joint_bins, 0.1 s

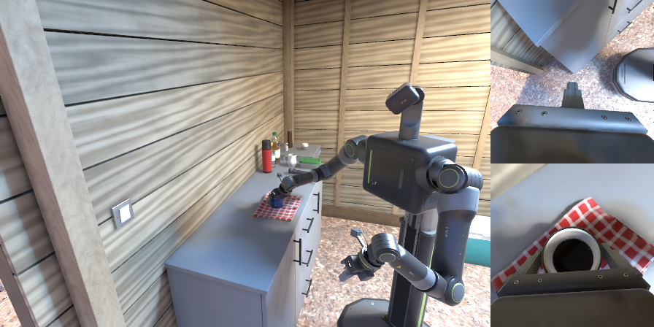R joints -9 50 110 7 -98 93, 355 -592 50, 7 -67 -74, -100 -10 0, 110. L joints 20 18 116 50 -108 -66, 497 175 130, 25 -49 -83, -96 1 -29, 0. Torso joints 772. Camera 1047 769 830, -33 -88 -34, -93 37 -6

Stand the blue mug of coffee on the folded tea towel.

128 128 128 128 128 128 255 128 128 128 128 128 128 0 128
